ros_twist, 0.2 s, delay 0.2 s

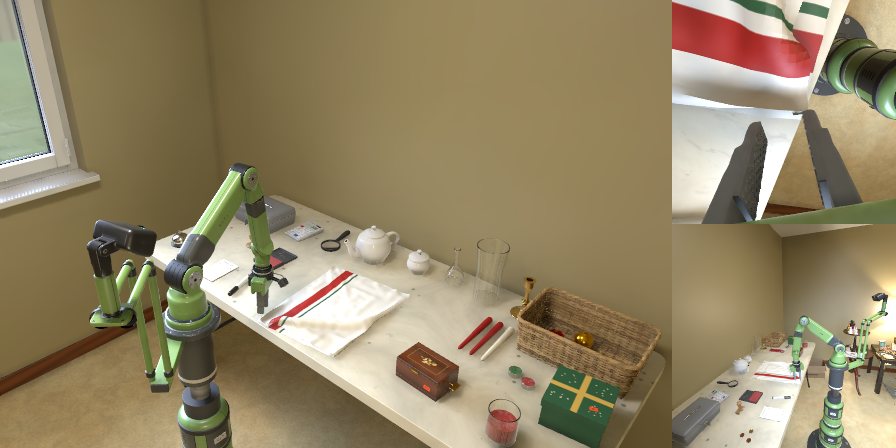R 176 253 39, -5 -6 -100, -22 -97 7, 34. Camera 363 -1301 1153, 3 89 -45, 100 -4 0

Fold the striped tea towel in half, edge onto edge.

twist: {linear: {x: -0.006, y: -0.003, z: 0.004}, angular: {x: -0.03, y: -0.04, z: -0.67}}
gripper: {position: 0.034}
